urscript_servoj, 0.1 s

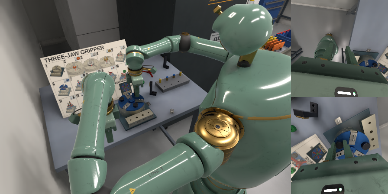R joints 99 8 -86 82 -130 114 167, 509 14 88, 0 0 -100, -76 65 0, 23. L joints 100 71 -70 124 151 -135 -19, 399 322 170, -1 1 -100, 83 -56 -1, 38. Torso joints 260. Base. Camera 77 567 685, 42 -62 -67, -83 -56 0
servoj([1.7328, 0.1318, -1.5055, 1.4231, -2.2690, 1.9971, 2.9077]) # right
rq_move(201) # right
servoj([1.7415, 1.2392, -1.2274, 2.1627, 2.6276, -2.3495, -0.3379]) # left
rq_move(166) # left
set_torso([0.260])
set_base([0.000, 0.000, 0.0000])

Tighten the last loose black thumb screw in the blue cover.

servoj([1.7338, 0.1276, -1.5057, 1.4172, -2.2682, 1.9975, 2.9057]) # right
rq_move(255) # right
servoj([1.7401, 1.2398, -1.2270, 2.1620, 2.6265, -2.3489, -0.3398]) # left
set_base([0.000, 0.000, 0.0001])
